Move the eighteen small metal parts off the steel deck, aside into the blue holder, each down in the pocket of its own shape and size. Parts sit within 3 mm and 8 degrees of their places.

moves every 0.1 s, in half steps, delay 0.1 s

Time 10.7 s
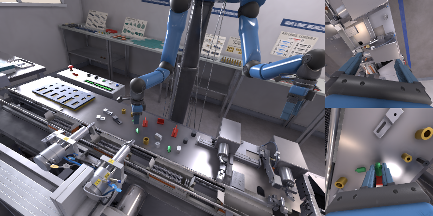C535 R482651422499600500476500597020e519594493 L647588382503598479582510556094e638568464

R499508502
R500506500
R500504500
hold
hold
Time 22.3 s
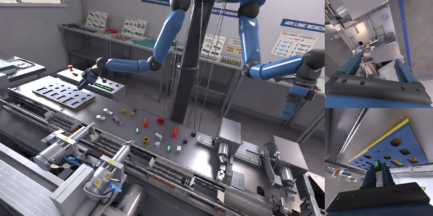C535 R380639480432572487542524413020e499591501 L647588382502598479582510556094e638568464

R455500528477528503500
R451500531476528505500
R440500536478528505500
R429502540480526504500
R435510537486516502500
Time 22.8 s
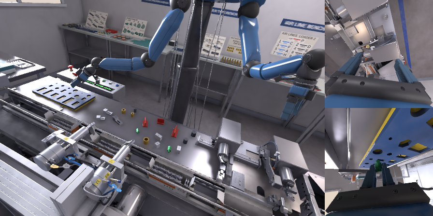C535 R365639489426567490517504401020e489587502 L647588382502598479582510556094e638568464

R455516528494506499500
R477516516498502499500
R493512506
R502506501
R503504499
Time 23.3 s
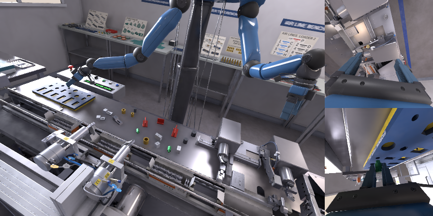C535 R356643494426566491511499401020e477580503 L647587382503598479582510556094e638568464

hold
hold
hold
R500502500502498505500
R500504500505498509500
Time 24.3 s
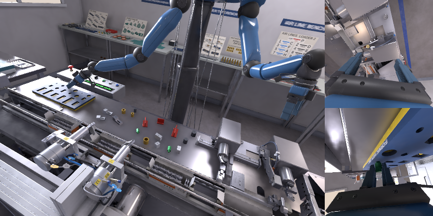C535 R356646493423563492512502401020e476580503 L647588382502598479582510556094e638568464

hold
hold
R500502500500500500515
R500502500500500500512
hold
hold
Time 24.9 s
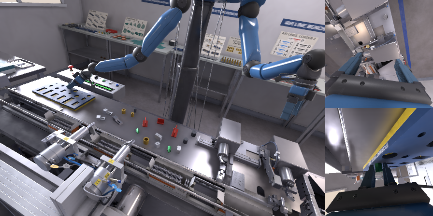C535 R357647493422563492512502401032e476580503 L647588382502598479582510556094e638568464

hold
hold
R500488500
R500470500
R508460497
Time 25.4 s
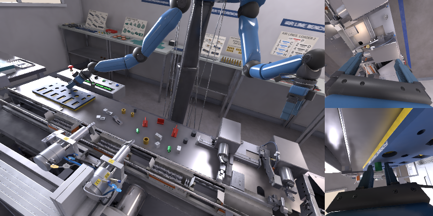C535 R356646493423563492512502401032e476580503 L647588382503598479582510556094e638568464

R520464489
R540474474495500498500
R564484456488502497500
R576492449481504494500
R578496450474506490500
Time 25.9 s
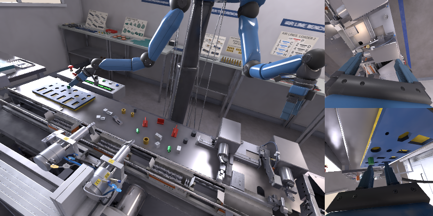C535 R367638486424564489511496401032e488587502 L647587382503598479582510556094e638568464

R572496453468508488500
R565498457466508487500
R559500461465508484500
R559500463468508483500
R559498463469508482500
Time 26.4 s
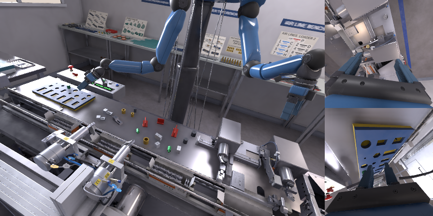C535 R386637474431568475501466406032e504592502 L647588382503598479582510556094e638568464

R561498462469508482500
R562498460470510480500
R560500459472510479500
R558502458473508477500
R558504460473510477500
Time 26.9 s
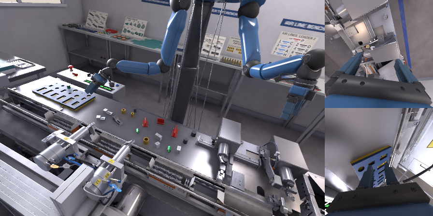C535 R403637463441571461484443419032e514594503 L647588382503598479582510556094e638568464

R558502460474510475500
R559500461477510474500
R560498464478510475500
R563500463477510472500
R561500462480510471500
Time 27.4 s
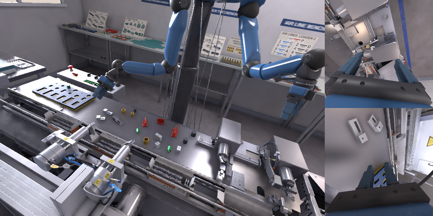C535 R419637452453573450462433437032e522595505 L647588382503598479582510556094e638568464

R560500459480510471500
R559502461483510470500
R559502461484512468500
R560502459485512469500
R560502459485510469500
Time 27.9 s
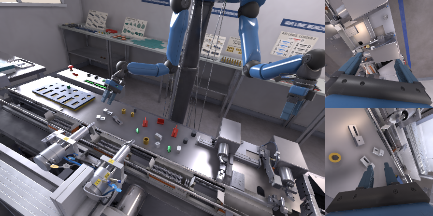C535 R436638441469575442436438454032e527595506 L647588382503598479582510556094e638568464

R562502460488510468500
R561502462491512467500
R562502460491512465500
R560504459491512465500
R558504460493512466500
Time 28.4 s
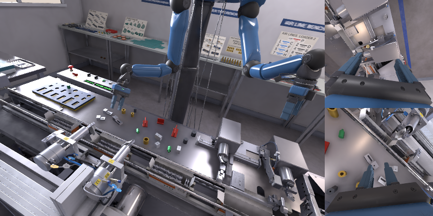C535 R453639430485576437415457468032e530595508 L647588382503598479582510556094e638568464

R559506461496510465500
R561510462496510465500
R561514462498512466500
R567518458500512467500
R577524451501510470500
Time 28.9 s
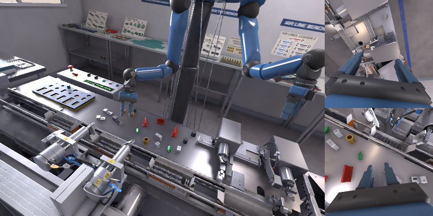C535 R469642419503576435403486480032e529595509 L647588382503598479582510556094e638568464

R576526453501506478500
R560522464500502489500
R539516476500502496500
R521508488
R509502495
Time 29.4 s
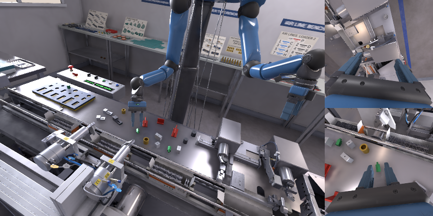C535 R485648409510576436401500485032e528595509 L647588382503598479582510556094e638568464

hold
hold
hold
R500512500
R501524498500498500500
R501526498
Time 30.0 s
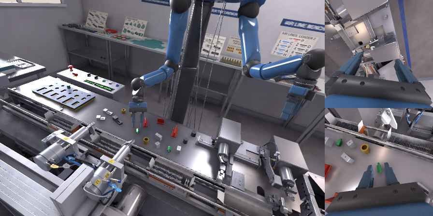C535 R486649408510576435401500484032e528595509 L647588382503598479582510556094e638568464

R500520500
R499510502
hold
hold
hold
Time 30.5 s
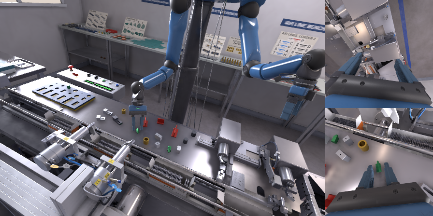C535 R486653408511576435401500484032e528595508 L647588382503598479582510556094e638568464

R500500500
R500500500500500500468
hold
hold
hold
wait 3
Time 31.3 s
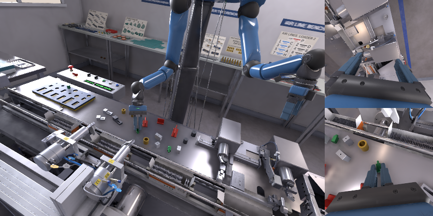C535 R486653408511576435401500484015e528595508 L647588382503598479582510556094e638568464

hold
R500492500
R499476502
R499462502
R499452502
R500458500
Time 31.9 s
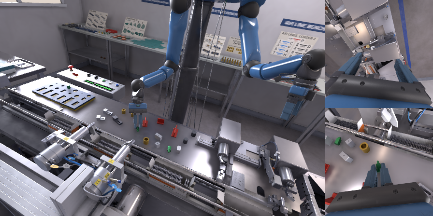C535 R486649408511576436401500484014e528595509 L647588382503598479582510556094e638568464

R501476498
R501490498
hold
hold
hold
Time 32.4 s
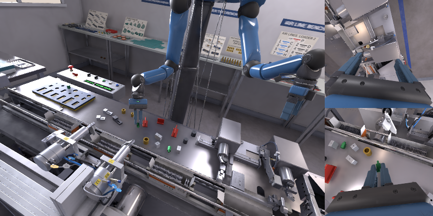C535 R486643408511576436401500484014e528595509 L647588382503598479582510556094e638568464

R480494515499500502500
R457490531500498504500
R438486544501494513500
R429486549500492524500
R435492547499490530500
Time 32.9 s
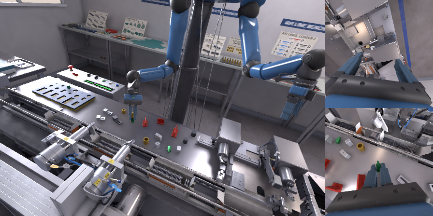C535 R476640415507576435402493481014e529595509 L647588382502598479582510556094e638568464

R446494541500488533500
R450494537504488535500
R451494535506488536500
R449496534506488536500
R449496534507488534500
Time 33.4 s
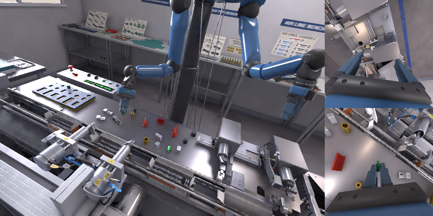C535 R461639426490577437412463469014e531595510 L647588382502598479582510556094e638568464

R449496534509488533500
R449498536509488533500
R451498535512486532500
R451500535513488530500
R451500535515488531500
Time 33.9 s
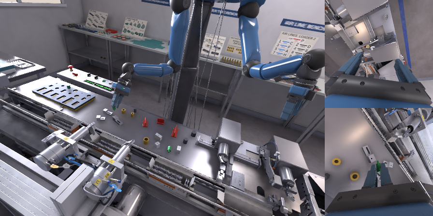C535 R447638436474577442432443455014e532594510 L647588382502598479582510556094e638568464

R453500536516488532500
R453500536517488530500
R451500535518488528500
R449500534518488528500
R451500535520488529500
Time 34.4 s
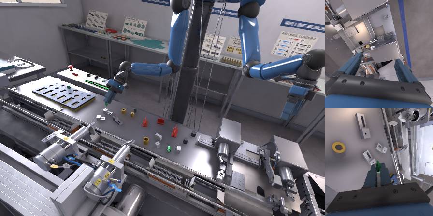C535 R434638446459576450456435438014e531595508 L647588382502598479582510556094e638568464

R451500535523488528500
R451500535523490526500
R452500533524490524500
R450500532524488524500
R449500534525488522500
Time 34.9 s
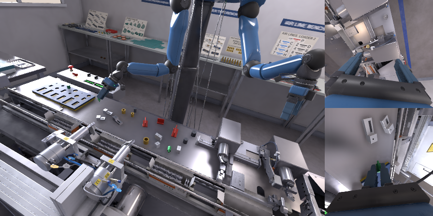C535 R420638455445574461480443421014e528595507 L647588382502598479582510556094e638568464

R450500537528490521500
R450500537529490519500
R451502535529490519500
R452500533529490519500
R454500534529490518500
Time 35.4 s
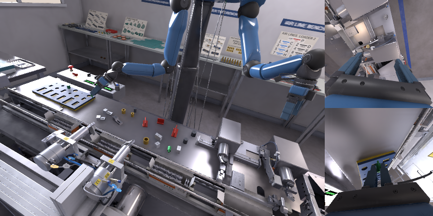C535 R406639465434571474498464407014e522595504 L647588382502598479582510556094e638568464

R455498537530492516500
R453500540533492515500
R442500546532492512500
R435502552528494511500
R441510543517496506500
